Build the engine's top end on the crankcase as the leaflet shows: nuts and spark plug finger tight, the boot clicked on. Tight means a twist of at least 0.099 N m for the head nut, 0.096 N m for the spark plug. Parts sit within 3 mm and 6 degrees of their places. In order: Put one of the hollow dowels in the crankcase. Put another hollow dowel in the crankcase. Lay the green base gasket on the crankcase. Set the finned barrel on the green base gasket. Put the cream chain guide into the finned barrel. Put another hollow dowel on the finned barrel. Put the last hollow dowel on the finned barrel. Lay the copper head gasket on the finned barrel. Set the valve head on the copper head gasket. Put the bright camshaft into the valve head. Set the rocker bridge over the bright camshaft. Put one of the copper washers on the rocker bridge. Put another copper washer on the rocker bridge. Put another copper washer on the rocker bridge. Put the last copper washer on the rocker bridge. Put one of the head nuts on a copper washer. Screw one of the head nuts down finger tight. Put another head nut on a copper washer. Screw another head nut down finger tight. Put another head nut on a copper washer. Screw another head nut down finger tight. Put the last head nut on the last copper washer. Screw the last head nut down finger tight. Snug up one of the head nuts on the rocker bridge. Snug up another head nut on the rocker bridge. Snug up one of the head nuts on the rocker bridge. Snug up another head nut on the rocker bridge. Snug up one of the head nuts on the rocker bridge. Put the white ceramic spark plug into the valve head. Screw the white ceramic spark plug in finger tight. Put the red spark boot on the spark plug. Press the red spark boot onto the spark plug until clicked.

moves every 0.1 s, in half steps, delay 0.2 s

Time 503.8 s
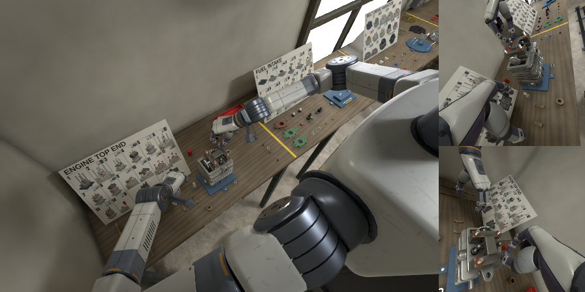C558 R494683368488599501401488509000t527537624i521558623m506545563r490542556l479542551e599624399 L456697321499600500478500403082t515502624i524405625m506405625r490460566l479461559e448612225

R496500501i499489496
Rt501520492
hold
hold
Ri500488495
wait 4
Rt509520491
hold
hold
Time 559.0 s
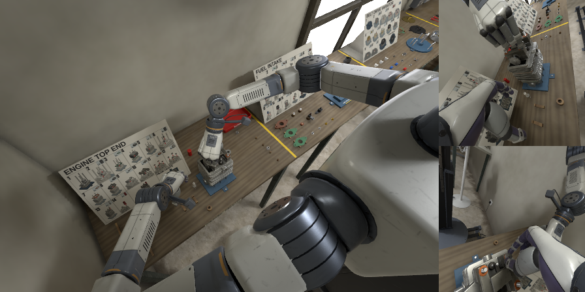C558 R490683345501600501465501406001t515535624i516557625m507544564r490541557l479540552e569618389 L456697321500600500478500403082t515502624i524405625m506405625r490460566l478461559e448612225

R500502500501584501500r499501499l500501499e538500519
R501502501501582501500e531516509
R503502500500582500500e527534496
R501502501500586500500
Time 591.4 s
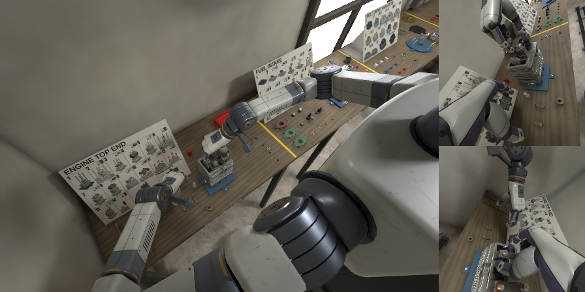C558 R489683348500600500405500470021t532520624i521568625m507544565r490540558l479540552e586629392 L456697321500600500478500403082t515502624i524405625m506405625r490460566l478461559e448612225

Rt501520495i500490497
Rt500519494i499490496
Rt501521492
Rt501522491
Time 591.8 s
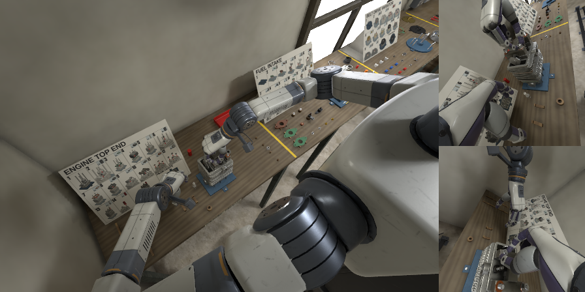C558 R489683348500600500405500470000t530536624i522558624m507544565r490540558l479540552e586629392 L456697321500600500478500403082t515502624i524405625m506405625r490460566l478461559e448612225

hold
Rt499519492i500496498
R493498493
hold
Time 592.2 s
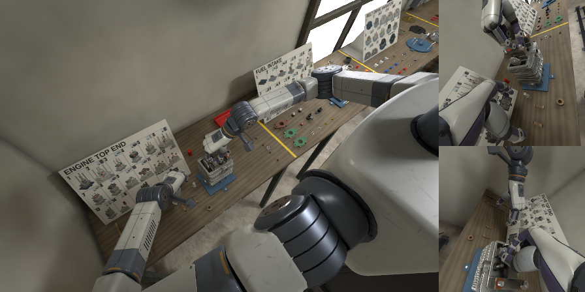C558 R490683349500600501405500470000t532540623i521555622m507544565r490540558l479540552e586629392 L456697321499600500478500403082t515502624i524405625m506405625r490460566l478461559e448612225

hold
Rt498490500i500505500
Rt498492500i499505500
Rt497491499i498505499
Rt498488500i498505500
Rt500494500i500505499
Rt499497501i501509502
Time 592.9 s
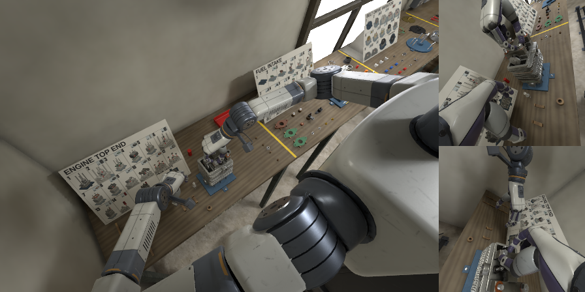C558 R489683348500600500405500470004t531533623i520559622m507544565r490540558l479540552e585629392 L456697321500600500478500403082t515502624i524405625m506405625r490460566l478461559e448612225

Rt498500502i502504502
Rt496500502i501499501
Ri501497501
hold
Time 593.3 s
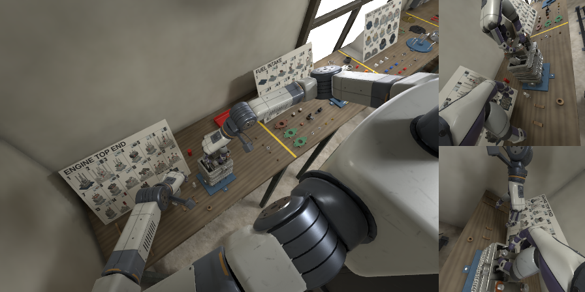C558 R489683348500600500405500470015t529526623i520568623m507544565r490540558l479540552e585629392 L456697321499600500478500403082t515502624i524405625m506405625r490460566l478461559e448612225

Rt499499500
Ri500501501
hold
R500500500500504500500i500502501
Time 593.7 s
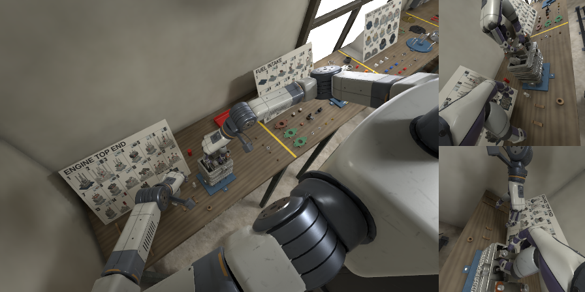C558 R489683348500600500405500470015t526525624i521565624m507544565r490540558l479540552e585629392 L456697321500600500478500403082t515502624i524405625m506405625r490460566l478461559e448612225

R501500499500514500500i500501501
R504500496500524500500
R506502494500532500500
R504502496500532500500
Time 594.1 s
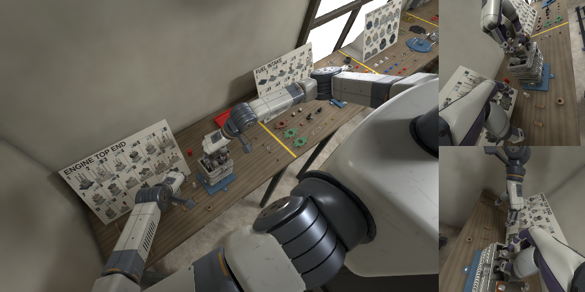C558 R489683348500600500403500475016t525525624i521567625m507544565r490540558l479540552e586630392 L456697321500600500478500403082t515502624i524405625m506405625r490460566l478461559e448612225

R504502496500528500500
R501500499500520500500
hold
hold
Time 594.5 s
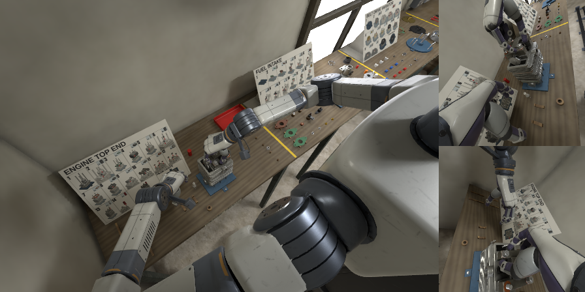C558 R490683347500600500400500494016t525525624i521567625m507544565r490540558l479540552e587634389 L456697321500600500478500403082t515502624i524405625m506405625r490460566l478461559e448612225

hold
R500502497
hold
R502500496
R500500497
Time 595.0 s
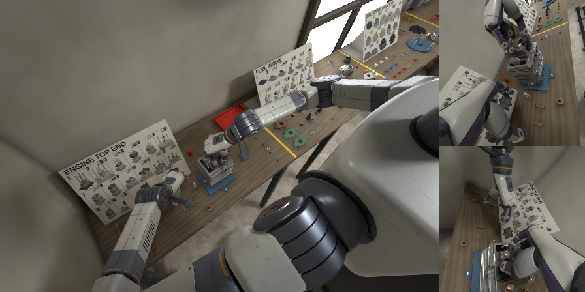C558 R490684347500600500400500497016t525525624i521567625m507544565r490540558l479540552e587635388 L456697321500600500478500403082t515502624i524405625m506405625r490460566l478461559e448612225

R500500497
hold
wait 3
R500500503
hold
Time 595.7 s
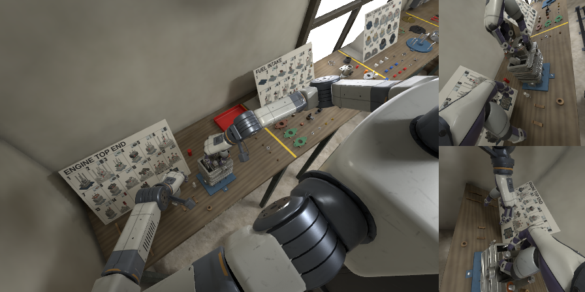C558 R490684347500600500400500497016t525525624i521567625m507544565r490540558l479540552e587636388 L456697321500600500478500403082t515502624i524405625m506405625r490460566l478461559e448612225

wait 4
R501500501
R500500503
hold
R500500503
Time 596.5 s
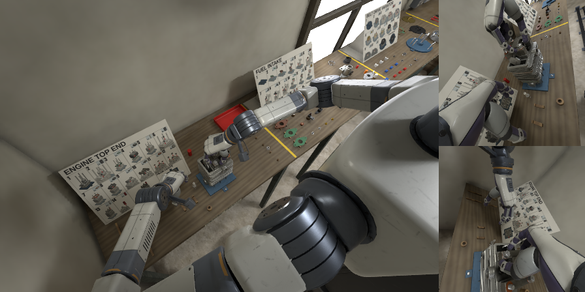C558 R490684347500600500400500497016t525525624i521567625m507544565r490540558l479540552e587635388 L456697321500600500478500403082t515502624i524405625m506405625r490460566l478461559e448612225

hold
hold
Rt499513500i501494500
Rt500520497i501488496
Rt500521496i500488496
